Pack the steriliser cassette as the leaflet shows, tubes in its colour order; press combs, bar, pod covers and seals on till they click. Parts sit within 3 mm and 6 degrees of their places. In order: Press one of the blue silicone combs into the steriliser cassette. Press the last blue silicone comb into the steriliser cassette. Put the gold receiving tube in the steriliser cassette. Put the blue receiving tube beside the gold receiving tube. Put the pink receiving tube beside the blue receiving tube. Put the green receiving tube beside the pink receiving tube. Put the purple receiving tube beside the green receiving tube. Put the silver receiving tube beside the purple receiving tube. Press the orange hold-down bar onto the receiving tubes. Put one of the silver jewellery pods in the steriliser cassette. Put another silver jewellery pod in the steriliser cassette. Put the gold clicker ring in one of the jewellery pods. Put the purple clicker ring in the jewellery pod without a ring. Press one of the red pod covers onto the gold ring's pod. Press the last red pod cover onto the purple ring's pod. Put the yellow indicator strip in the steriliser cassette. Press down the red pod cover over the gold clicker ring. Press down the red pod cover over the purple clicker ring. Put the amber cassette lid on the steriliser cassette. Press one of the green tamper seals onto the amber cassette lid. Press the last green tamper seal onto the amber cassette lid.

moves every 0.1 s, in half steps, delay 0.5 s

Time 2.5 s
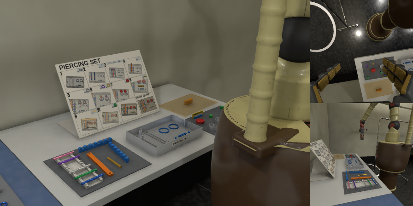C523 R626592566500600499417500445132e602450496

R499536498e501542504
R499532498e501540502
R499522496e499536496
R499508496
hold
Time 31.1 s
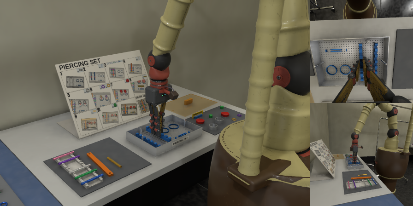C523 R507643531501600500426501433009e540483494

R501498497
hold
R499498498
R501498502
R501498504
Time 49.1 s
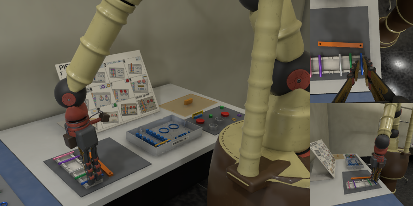C523 R455645461513599511566499425014e508492450

hold
hold
hold
hold
R502496499501500502497
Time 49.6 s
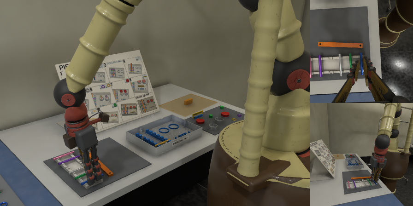C523 R455645461514598511565500424010e508492450

hold
hold
R502490499
R503480501
R505464503
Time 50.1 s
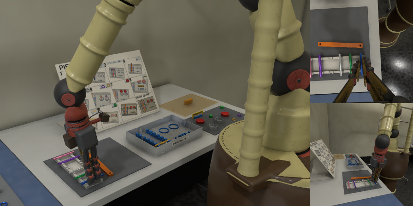C523 R455645461513598512565500424007e508492450

R511452507499500498500
R524450522497500497500
R536456539497500497500
R548470558494500496500
R560484569494500494500
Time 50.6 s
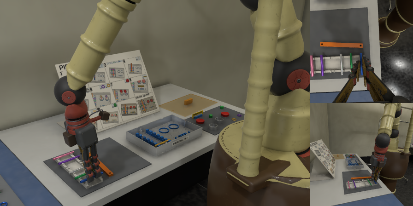C523 R455640462513598512565500424007e510489450

R567494575493500492500
R567498577494498494500
R567498577494498494500
R569496576495500491500
R568496579495500491500
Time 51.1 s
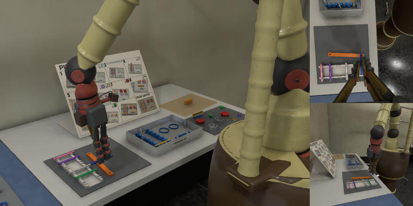C523 R465633473516598507565495424007e518482457

R568496579494498494500
R568498579494498494500
R567498577496500493500
R563500570496500493500
R556504564496498493500
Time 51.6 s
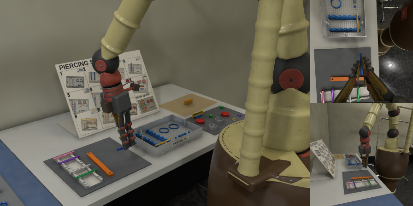C523 R485633497523597500565484426007e524480471

R547510554496498495500
R540514546498498494500
R530514532
R519514519499500498500
R511510507
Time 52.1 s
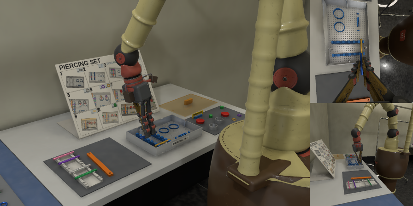C523 R501634516528596493565476428007e530481484

R505506503
R502502499
R502500499502500499500
hold
R502496499
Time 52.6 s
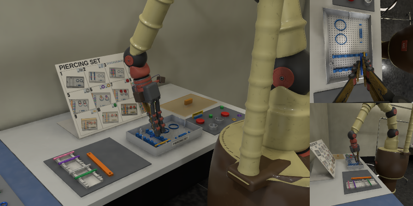C523 R506638522530595492564473428007e530484491

hold
hold
hold
hold
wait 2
R504502499
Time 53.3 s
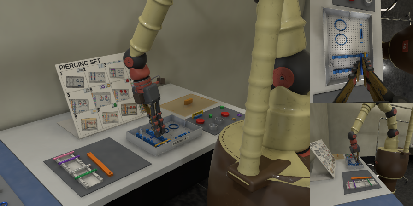C523 R506638522530595493564474428007e530485490

R504508499
R504514501
R503516501
R502514499
R502510499
R502504499
R504502499
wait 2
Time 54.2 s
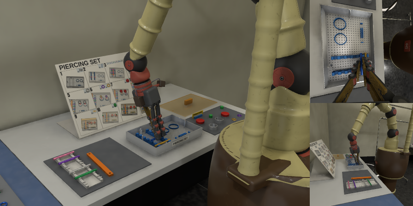C523 R506642522531595492564474428007e528488492

hold
R502496499500500500504
hold
R502498499
hold
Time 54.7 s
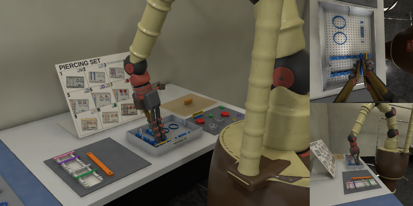C523 R506644522530595493564474428007e528488492

hold
hold
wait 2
R502490499
R502480499
R497466499
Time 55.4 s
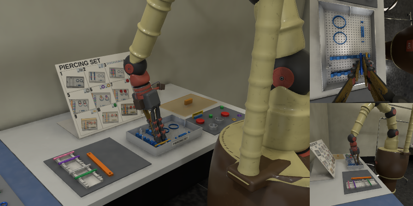C523 R506644522531595493564474428011e527489492

R487456494501500502503
R466456486501500504500
R447464479503500503500
R426478474506500504500
R410490470506500504500
R407496467506500506500
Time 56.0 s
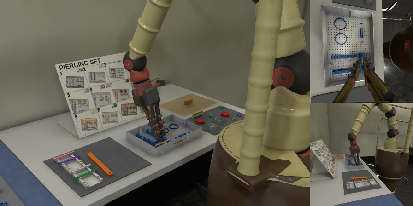C523 R504637521529595493565475428011e530485490

R407498467506500506500
R407496467507500508500
R407496465505500509500
R407496465505500509500
R407498467507502508500
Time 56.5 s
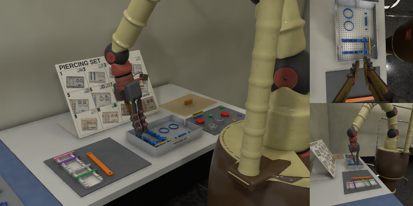C523 R484633515526596498565481427014e523485482

R407498467507502508500
R407498467504500507500
R412498468504500507500
R417500470507500508500
R428504473507500508500
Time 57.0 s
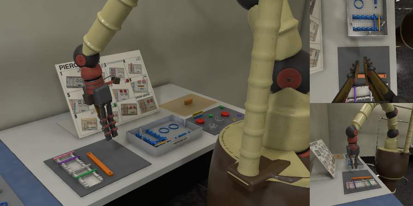C523 R457633506521598504566489426014e512490475

R438506476504500507500
R456508483
R472508490501500504500
R486506496
R497504497
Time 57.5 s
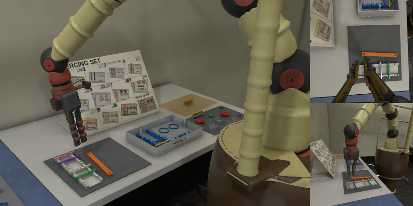C523 R432634497515598510566497425014e501499469

R502500499
hold
hold
hold
hold
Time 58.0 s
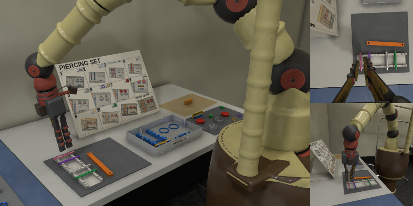C523 R426637495514598511566499425014e497503467

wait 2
R502502499
R502510499
R503520501
R501524502
R501522502
R503516501
R504512501
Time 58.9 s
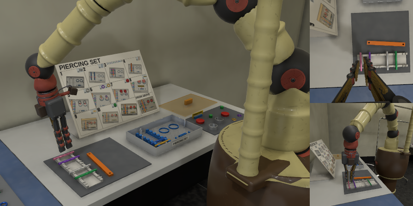C523 R426638495513598511566499425014e497504467

R504506499
hold
hold
R502496499503500501492
hold
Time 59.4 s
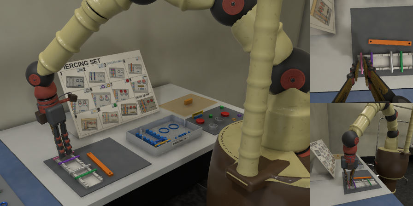C523 R425645496514598511566499425014e495508468

R504496499500500500500
hold
hold
hold
hold
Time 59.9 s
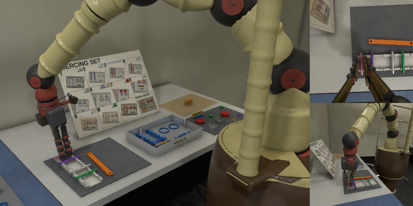C523 R425645496513598512566500425014e494509467

hold
R502496499500500500497
hold
hold
R502490499
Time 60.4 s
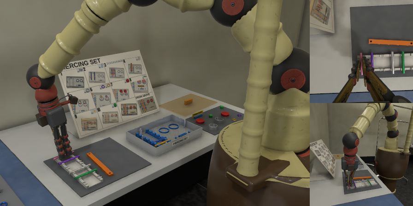C523 R425645495513598512566500425007e494509468

R502480499
R504464501
R511452503
R526448508497500499500
R543454515
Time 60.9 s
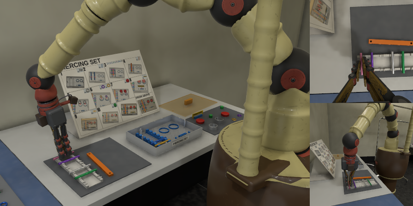C523 R425645495514598511566500425007e494509468

R562470524496500495500
R579484529494500494500
R586492533494500494500
R591494535494500494500
R593496535494500494500
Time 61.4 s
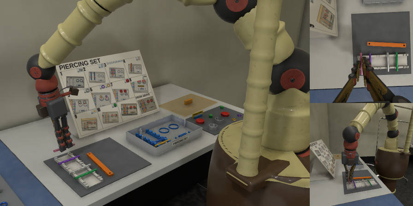C523 R430634497514598511566499425007e500500468

R593498535494500494500
R591496535493500492500
R591496535493500492500
R591496535494498494500
R591496535496498493500
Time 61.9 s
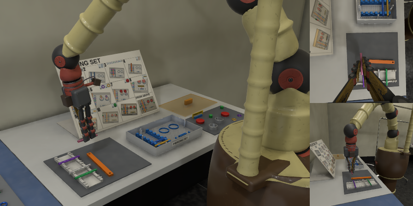C523 R453633506519598505566491425007e510491475

R591496535496500493500
R591498533493500492500
R584500532494500494500
R574506528496500493500
R561510524498500494500
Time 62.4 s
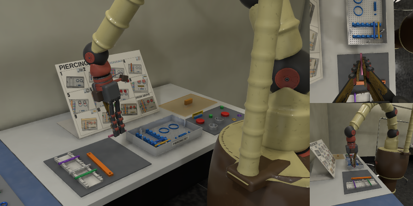C523 R474633515523597499566484427007e520486482

R550514517498500494500
R535514512
R523512507499500498500
R511508503
R504506501
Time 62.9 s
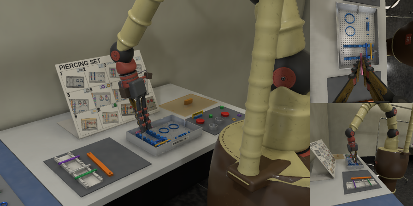C523 R496634523529596494565476428007e528485489

hold
hold
hold
hold
hold
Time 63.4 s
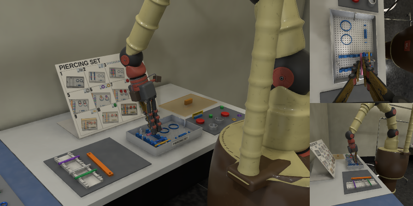C523 R503638526530595492564474428007e528487492

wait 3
R502502499
R504508499
R504514501
R503516501
R502514499
R504510499
R504506499
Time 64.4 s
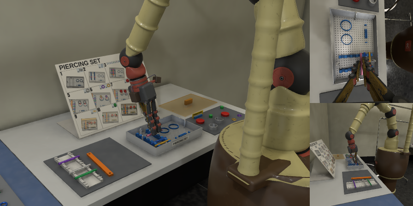C523 R502639526531595493564474428007e528488493

R504504499
hold
hold
hold
R502496499498500501504
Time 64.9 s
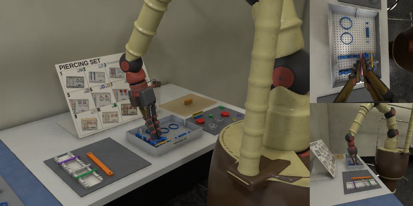C523 R502643526531595493564474428007e526490494

hold
hold
hold
hold
hold
hold
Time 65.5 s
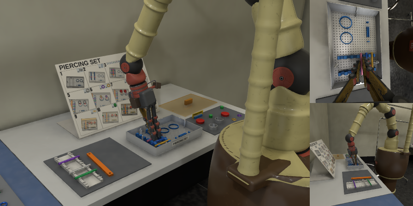C523 R502644526530595492564473428007e526491494

R504490499
R502482499
R499468496
R495458491503500501503
R482454476503500503500
R468460460503500503500
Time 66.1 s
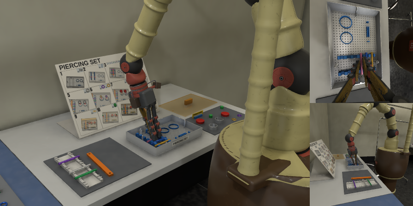C523 R502644526530595492564473428011e526490494

R453476446506500504500
R443490434506500504500
R439496429506500506500
R437496430504500507500
R439496429504502507500
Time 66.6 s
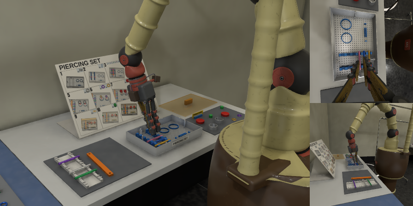C523 R499635522529596494565476428011e528484488

R439496429506502506500
R439498429507500508500
R437498428505500509500
R437496428505500509500
R437496430504500507500
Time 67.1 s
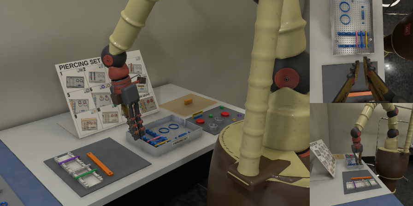C523 R481633503524597500566484426014e522483475

R440498433504502507500
R446502438504502507500
R454506443504500507500
R462508454504500505500
R472508465501500504500
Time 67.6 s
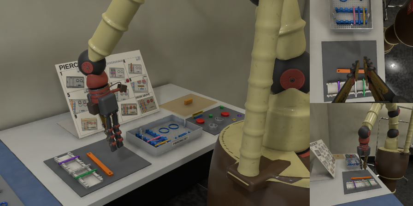C523 R465633486519598506566492426014e516484463

R480508477501500504500
R492506488
R499504496
R502500499
hold
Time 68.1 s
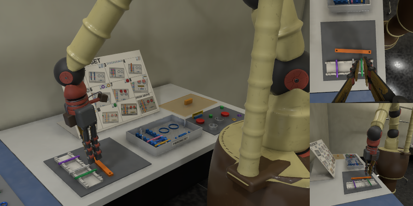C523 R452635471515598511566499425014e510488454

hold
hold
hold
hold
R502502499
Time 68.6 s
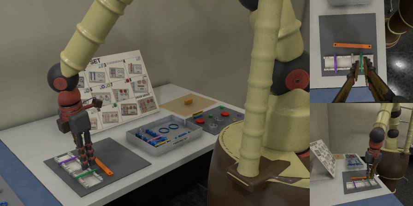C523 R449637469513598511566500425014e509489453

R502510499
R502520499500502500500
R501526497
R501524497
R502518499
R502510499
R504506499
R502500499
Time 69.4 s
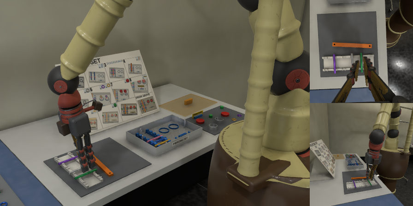C523 R449641469514598511565500424014e507492453

hold
R502496499501500502492
hold
R502496499500500500500
hold
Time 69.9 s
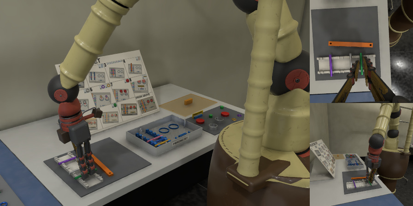C523 R449645468514598511565500424014e505495453

hold
hold
hold
R503496501500500500497
hold
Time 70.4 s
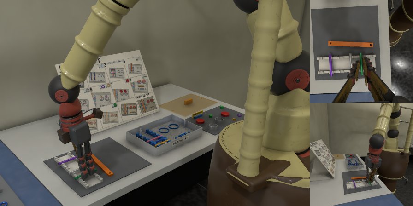C523 R449645468513598511565500424008e505495453

hold
hold
hold
hold
R502490499
R504480499
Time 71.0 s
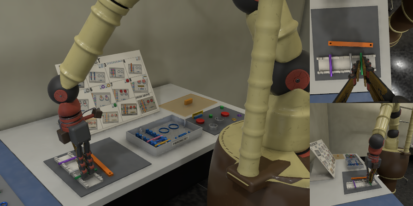C523 R449645468514598511566499425007e505495454

R505462503
R511452507
R522448522497500499500
R538456538496500495500
R548470558494500496500
R559486571494500494500
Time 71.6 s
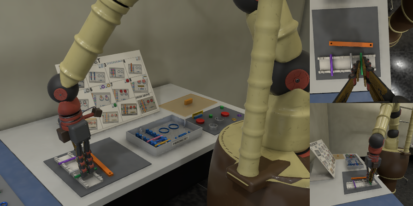C523 R449643468514598511566500424007e507492453

R565494578494500494500
R565496578494500494500
R567496577493498492500
R568498579493498492500
R566498579496500493500
